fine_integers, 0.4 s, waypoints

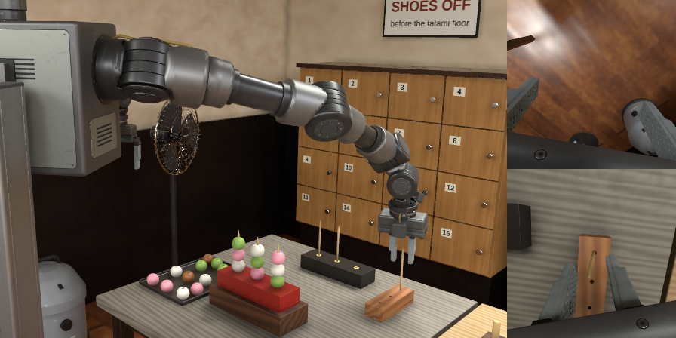R 420 -791 124, 16 -7 -99, -31 -95 2, 32. L 651 44 276, 0 0 -100, 0 100 0, 110. Camera -961 -617 658, 96 14 -23, 15 -99 1
42037,-79061,12416,30470,-4817,2579,3210,65133,4432,27591,-9,-31405,1,11000

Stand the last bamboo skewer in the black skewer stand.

41860,-79020,9892,30435,-4822,2627,3210,65031,4422,27659,12,-31410,4,11000
